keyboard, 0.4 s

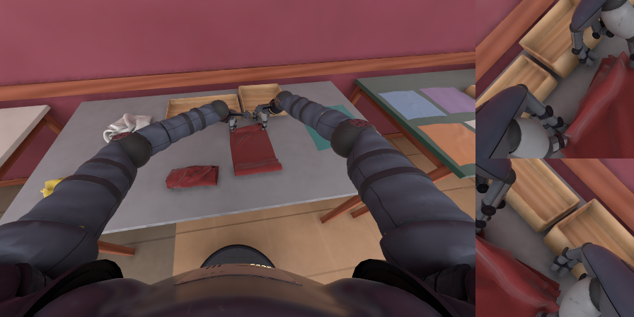R 114 565 630, -6 100 -2, -42 -1 91, 58, tips 15 11 125, 24 83 125, 6 84 125, -10 40 66, -21 39 60. L -26 557 588, 5 100 4, -18 5 -98, 0, tips 15 -35 125, 24 -48 125, 7 -50 126, -10 -43 56, -22 -42 51. Base. Head 0 54. Camera 584, 0 81 58, 100 0 0

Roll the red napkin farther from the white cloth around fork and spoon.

R> a2 f3 s1 q1 x1 middle 1 -2 0
